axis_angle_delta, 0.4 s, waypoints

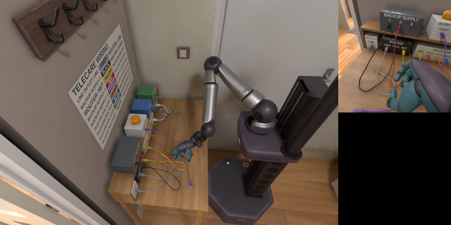R 453 180 898, 6 49 -87, 99 -13 0, 9, tips 18 30 106, 18 64 108, 6 43 74, -10 40 66, -22 39 60. Base. Camera 394 685 1845, 14 -67 -73, -99 -13 -6

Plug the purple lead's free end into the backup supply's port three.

position: -4.6 6.0 -6.6; rotation: 0.06 0.01 1.00 25.1; gripper: 0.9; thumb: 0.0 0.0 0.0; index: 0.0 0.0 0.0; middle: 0.0 0.0 0.0; ring: 0.0 0.0 0.0; little: 0.0 0.0 0.0
